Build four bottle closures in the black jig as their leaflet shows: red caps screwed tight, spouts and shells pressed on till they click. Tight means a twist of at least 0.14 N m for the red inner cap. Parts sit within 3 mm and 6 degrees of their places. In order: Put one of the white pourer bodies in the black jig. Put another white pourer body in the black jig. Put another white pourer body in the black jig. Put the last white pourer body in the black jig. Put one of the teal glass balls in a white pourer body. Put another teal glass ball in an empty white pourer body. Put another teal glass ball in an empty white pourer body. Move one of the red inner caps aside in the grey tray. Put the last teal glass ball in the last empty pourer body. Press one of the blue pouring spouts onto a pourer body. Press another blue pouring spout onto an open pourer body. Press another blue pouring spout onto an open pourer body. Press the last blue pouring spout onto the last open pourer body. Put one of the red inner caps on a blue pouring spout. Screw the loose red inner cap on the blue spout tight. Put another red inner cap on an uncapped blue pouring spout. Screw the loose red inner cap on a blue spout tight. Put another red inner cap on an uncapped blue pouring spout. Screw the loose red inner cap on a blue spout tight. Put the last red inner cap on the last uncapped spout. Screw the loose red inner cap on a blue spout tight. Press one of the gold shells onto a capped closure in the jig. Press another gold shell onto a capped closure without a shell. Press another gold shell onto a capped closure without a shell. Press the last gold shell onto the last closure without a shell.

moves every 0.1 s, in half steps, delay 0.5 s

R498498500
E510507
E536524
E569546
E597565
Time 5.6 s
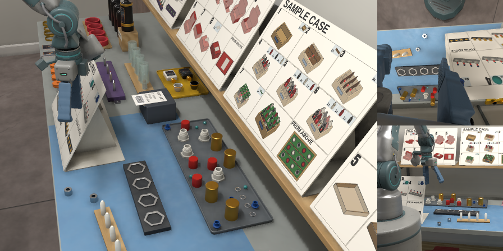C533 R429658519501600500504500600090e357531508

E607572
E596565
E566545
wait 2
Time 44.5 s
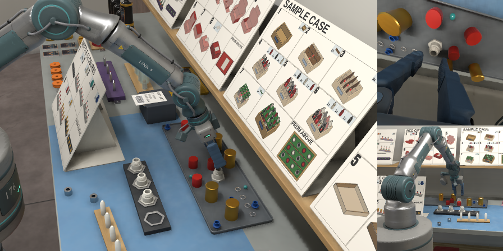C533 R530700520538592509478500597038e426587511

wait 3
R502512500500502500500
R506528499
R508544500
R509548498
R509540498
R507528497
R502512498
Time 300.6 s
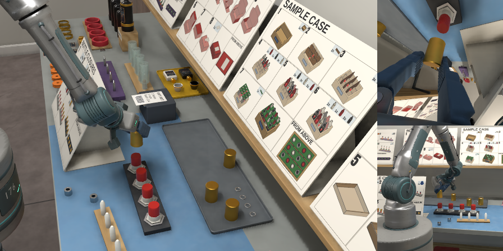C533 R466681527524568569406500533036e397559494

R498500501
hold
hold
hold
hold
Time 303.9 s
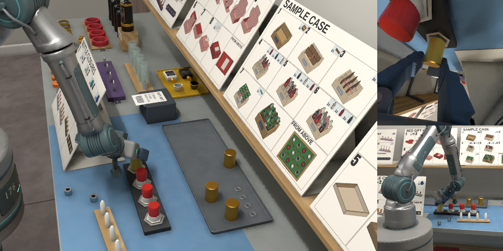C533 R465702526522567571405500530036e412572489

R498498501501500502509
hold
hold
hold
hold
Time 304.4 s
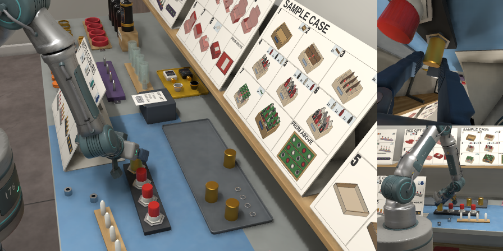C533 R465702526523566571405501530036e413573489

hold
hold
R496484501
R494470502
R501460502498502501500
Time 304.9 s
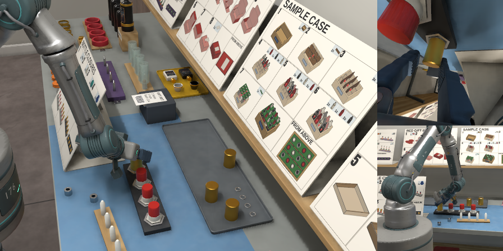C533 R465702526522566571405500530045e413573489

R511460503498504501500
R538472506497508499500
R562486508497512499500
R585498512496518501500
R599500513496522501500
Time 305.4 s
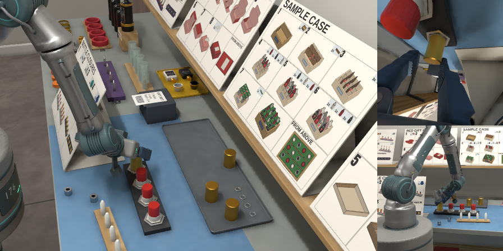C533 R465699526522566571405500530045e411571489

R606500513494524502500
R606500513494524501500
R607498513496524500500
R608498513496524500500
R606500513496524500500
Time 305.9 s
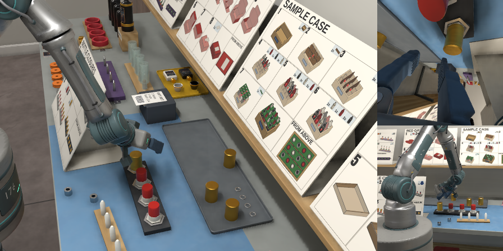C533 R477694528528568568408500538045e410569493

R606500511496526501500
R600500512496524501500
R590498511496522501500
R573502509497518500500
R556506506497514500500
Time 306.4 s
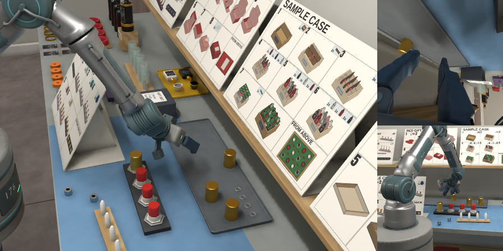C533 R506694531539572558417499556045e418576499

R535512507
R519512506
R506510503
hold
hold
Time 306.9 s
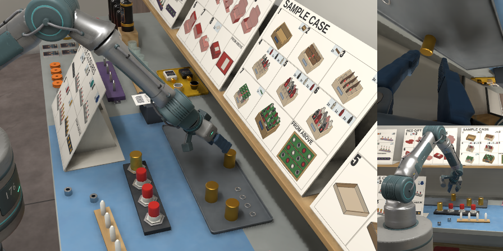C533 R530695534547574547430500571045e426586505

R497496500
hold
hold
hold
hold
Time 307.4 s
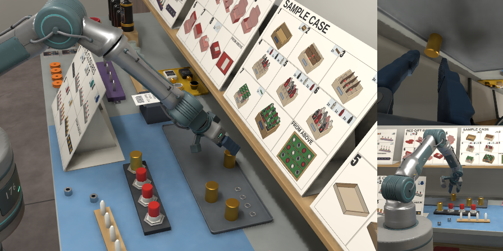C533 R536698536549575545432500573045e429591506

hold
R503508500
R510518501501502499500
R514530505
R515532511
R512528511
R507520507
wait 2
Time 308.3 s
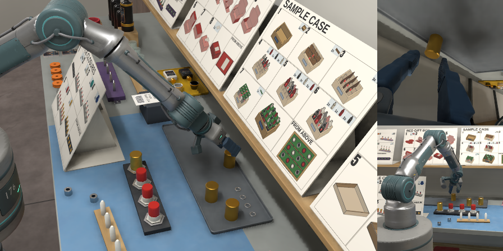C533 R537700536549574545432500574045e430593506

R497496500500500500500
R497498500500500500460
R497498500500500500460
R497496500500500500460
R497496500500500500490
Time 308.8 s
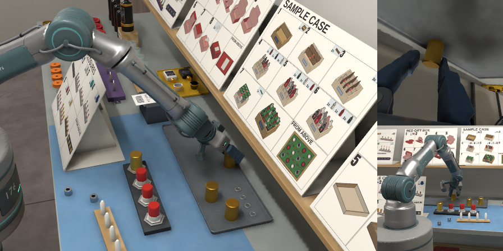C533 R540707538549574545433500574045e433599507

R499496499500500500490
R499498499500500500490
hold
hold
hold
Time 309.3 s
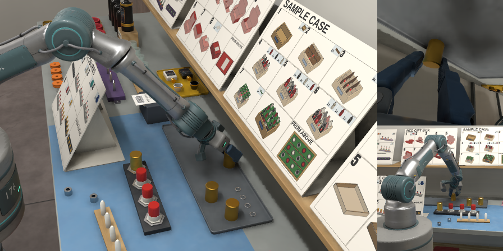C533 R540706538549574545433500574036e433599507

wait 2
R496484499
R493474496
R488472492
R481480488
R469480483
R453476477
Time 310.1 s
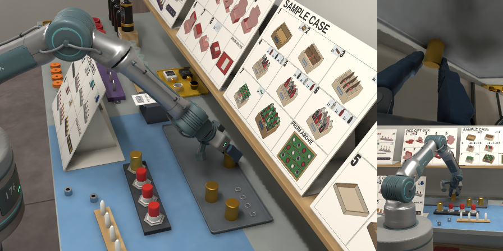C533 R540706538549574545433500574036e433599507

R432472468
R415470463
R403470461
R399470460
R397470459
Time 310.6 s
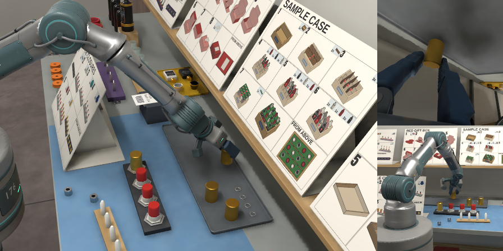C533 R536701535549574545433500574036e430593506

R397470459
R399470460
R399470460
R400470461
R405472462
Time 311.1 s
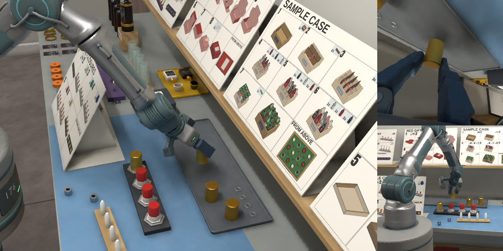C533 R515694526550574545433500574036e418576501

R415480466
R429492471
R452508481
R471520490
R487522496
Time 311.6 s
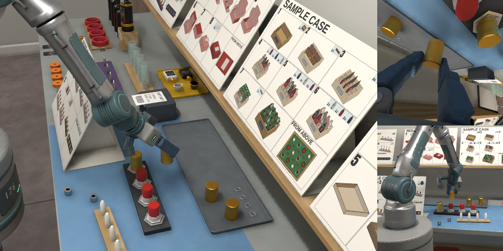C533 R489687515550574545433501574036e401562496

R496516499
R497508500
hold
hold
hold
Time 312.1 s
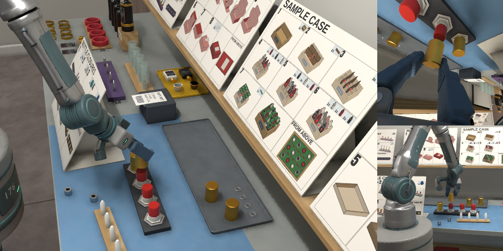C533 R474686509549575545433500574036e393557492

hold
hold
R499498501501500499500
hold
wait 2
R499504504
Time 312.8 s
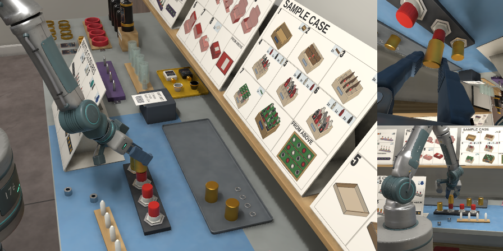C533 R473689508549575545433500574036e395559492

R500510506
R499516504
R499518501
R497512500
hold
hold
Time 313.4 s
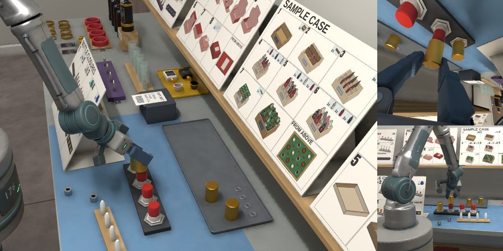C533 R473689509550574545433500574036e396559491

hold
R499508501
R499520501
R499530501
R497532500
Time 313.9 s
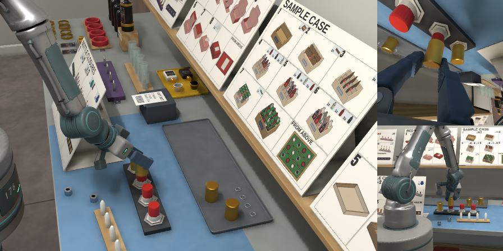C533 R473693509550574545433500574036e399561491

R497528500
R497522500
R499518501
R499512501
R497506500
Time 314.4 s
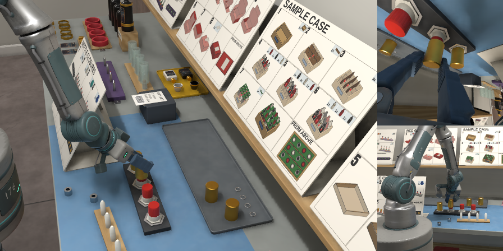C533 R473697509549574545433500574036e402563490

hold
R499506501
hold
hold
R499502501
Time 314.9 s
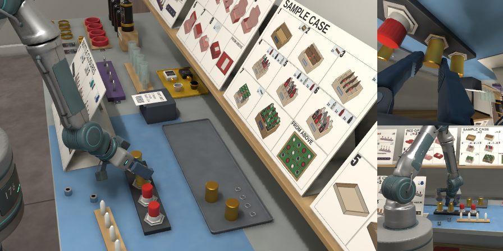C533 R473702509550574545433500574036e406567489

R499500501499500501515
R499498501499500501509
hold
hold
hold
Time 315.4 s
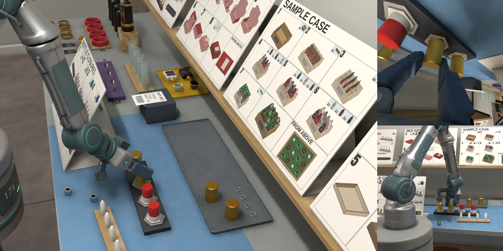C533 R473703509550574545433500574036e406567489

hold
hold
hold
R496484502
R497470503
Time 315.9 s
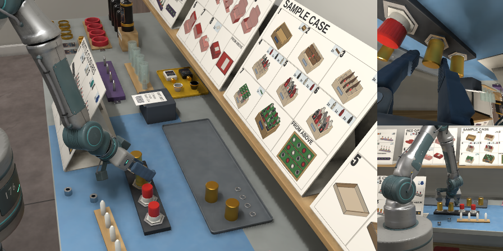C533 R474703509549575545433500574045e406567489

R501460501
R508458500499498501500
R517468496497498503500
R522482496496498504500
R527492495495498506500
R532494492493498507500
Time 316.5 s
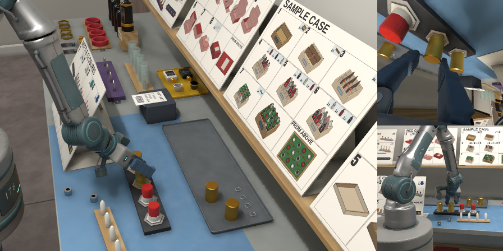C533 R473699509549574545433500574045e404565490

R545494490492496509500
R562494487489494512500
R580496482483494515500
R592496478482494516500
R596500477480492517500
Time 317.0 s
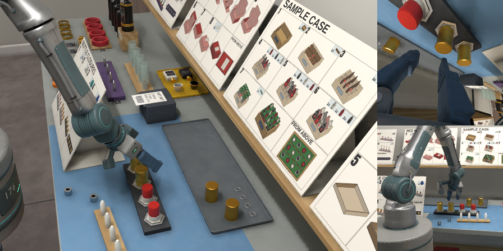C533 R479693508546578543431500573045e401562492

R594504476480492517500
R588508477481494515500
R579510480484496512500
R565512483485496510500
R549514486488496508500
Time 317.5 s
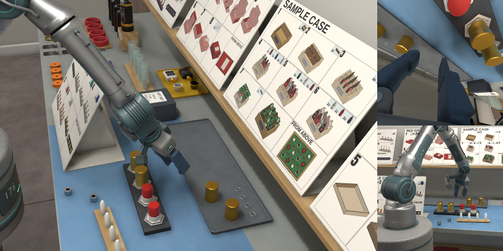C533 R499693504533587536427499569045e409568493

R529516494493498504500
R512516498
R503510500
hold
hold
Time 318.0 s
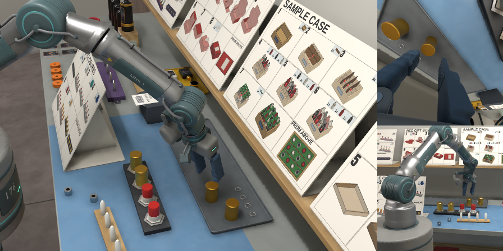C533 R520696498519595524424499564045e424585494

hold
hold
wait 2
R497512500
R496526501
R494542500498500501500
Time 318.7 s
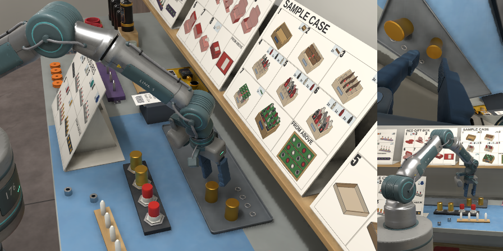C533 R523699498518596522423500564045e428591495

R496544501
R497538500
R499526498
R499512498
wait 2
R498496501500500500460
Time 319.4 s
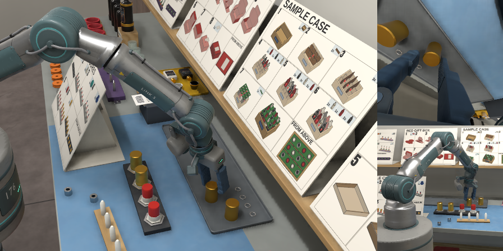C533 R523707497517596521423500564045e431595494

R498496501500500500460
R497498500500500500460
R497498500500500500464
hold
hold
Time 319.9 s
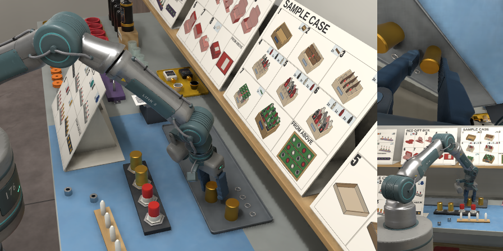C533 R523711497517596521423500564045e432597494

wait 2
R497484500
R496466501
R486442499
R472430498
R445430491500504500500
R420440489500508500500
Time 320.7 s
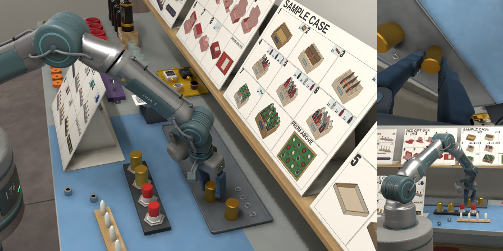C533 R523710497517596521423500564036e432597494

R402454487500508500500
R395466487499508501500
R394476485500508503500
R396478486500508503500
R407486487500508503500
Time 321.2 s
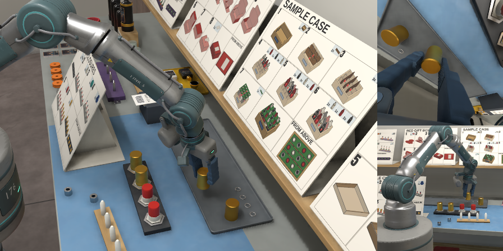C533 R515696496518596521425500566036e424585494

R422494490500506503500
R448510494500504503500
R470520497500502500500
R484522499
R494516500
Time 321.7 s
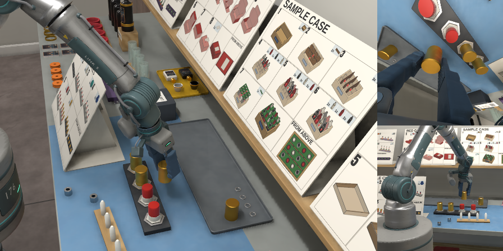C533 R488689492520596519430501571036e406566494

R497508500
hold
hold
hold
hold
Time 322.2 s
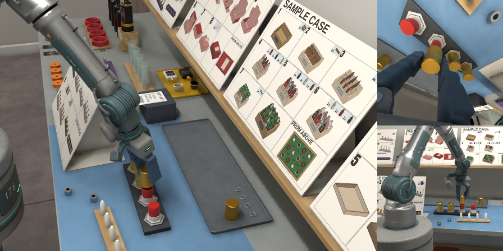C533 R478692491520596519432500573036e400562493

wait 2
R499504501
R501514501
R501522501
R499526501
R497532500
R497536500
R497534500
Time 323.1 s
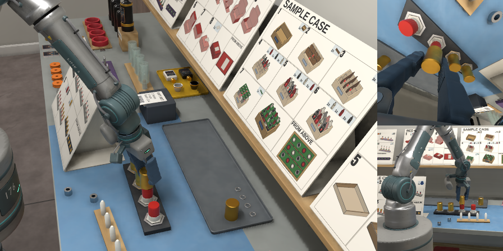C533 R478694491520596519432500573036e401563493

R499526501
R499518501
R499512501
R499508501
hold
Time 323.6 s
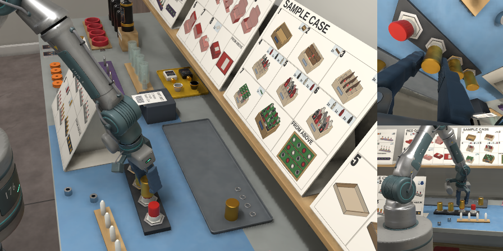C533 R479702491520596519432500573036e406567492

hold
R499502501
R499500501501500501515
R499498501501500501509
hold
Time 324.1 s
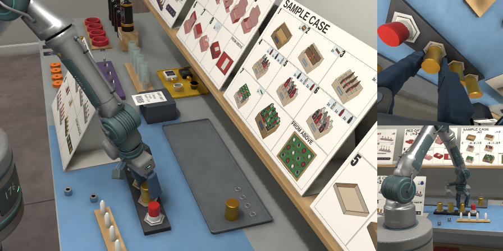C533 R479706491521596518432501573036e409569491

hold
hold
hold
hold
hold
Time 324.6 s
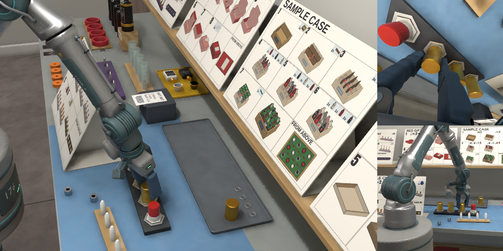C533 R479706491520596518432500573037e409569491

hold
R496484502
R494468503
R497450503
R501446501500498500500
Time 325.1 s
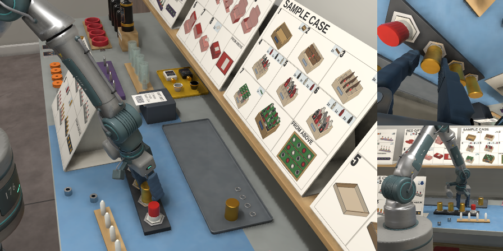C533 R479706491520596519432500573045e409569491

R515456498501496499500
R525474496501492499500
R531488494501492499500
R531494491501492499500
R542496489503488497500
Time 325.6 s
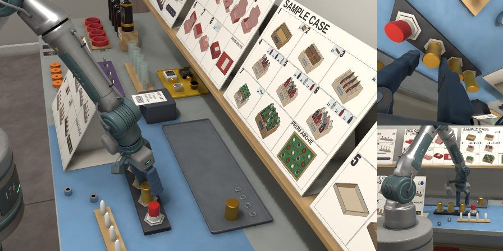C533 R478701491520596519432500573045e406566492

R561496488503482497500
R583498484504478496500
R597500478506474495500
R603502476506472495500
R603504476507472495500
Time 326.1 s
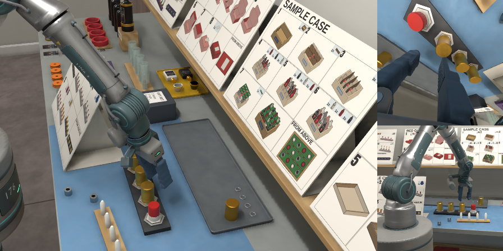C533 R485695490520596521428500569045e406566491

R599508478506472494500
R592510481506476494500
R577510485505480496500
R561508489505484496500
R544504491503488497500
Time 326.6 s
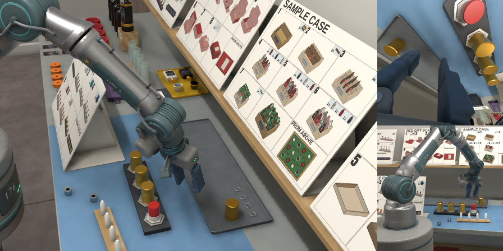C533 R507695485517594529415499552045e419581486

R528502494503492497500
R513500500
R503500501
hold
hold
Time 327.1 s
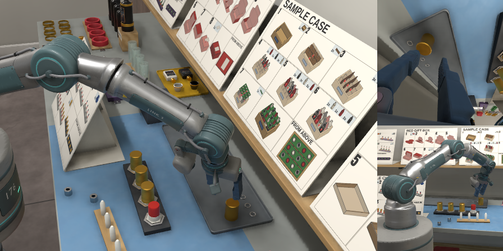C533 R529697480512592536406499533045e434608480

hold
hold
hold
R495496504
hold
hold
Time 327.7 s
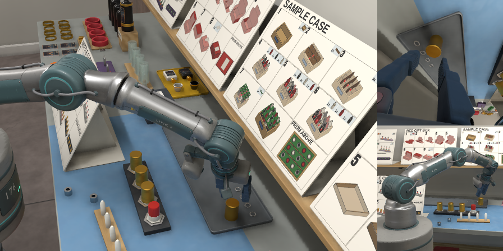C533 R533698479512592538404500530045e437616479

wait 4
R497508503
R499520503
R499530503
R500532500497500499500
R500530500
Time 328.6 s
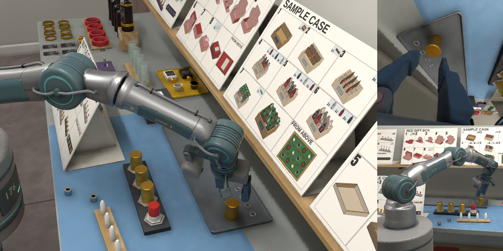C533 R533698479512592538404500530045e436616479

R500520500
R498508501
hold
hold
R497498503500500500460
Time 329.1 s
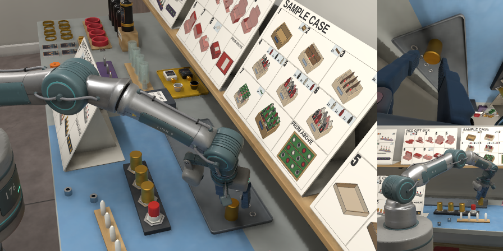C533 R534705479512592537404500530045e437619479

R497498503500500500460
R497498503500500500460
R496496501500500500490
R498496501500500500490
R498496501500500500490
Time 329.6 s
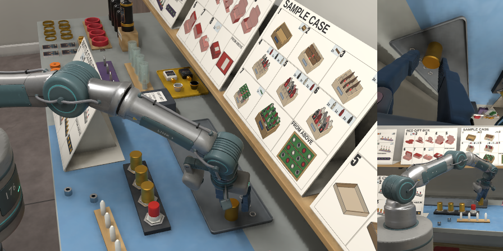C533 R534707478512592537404500530045e438621479

hold
hold
hold
hold
R490484503500504500500
